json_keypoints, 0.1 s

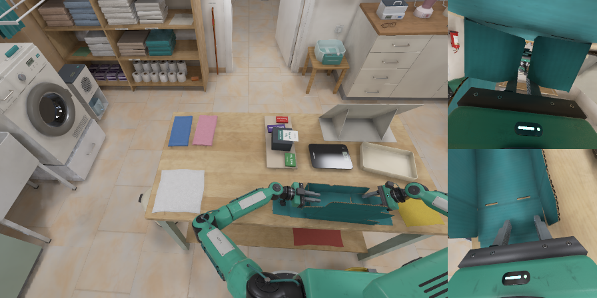R 529 -298 898, 4 65 -76, 100 -6 0, 50. L 513 -43 958, -6 -99 -13, 100 -6 0, 19. Base. Camera 53 326 1988, 58 8 -81, 7 -100 -5
{"right": {"points": [523.8, -376.3, 989.1, 493.5, -296.2, 898.0, 563.6, -300.3, 898.2]}, "left": {"points": [520.0, 76.2, 973.6, 532.1, -43.8, 958.5, 493.5, -41.4, 958.4]}, "base": [0.0, 0.0, 0.000]}

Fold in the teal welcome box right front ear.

{"right": {"points": [522.5, -375.6, 980.2, 492.1, -296.6, 888.2, 562.2, -300.8, 888.2]}, "left": {"points": [519.6, 76.0, 969.9, 533.2, -44.0, 954.7, 491.6, -41.5, 954.6]}}
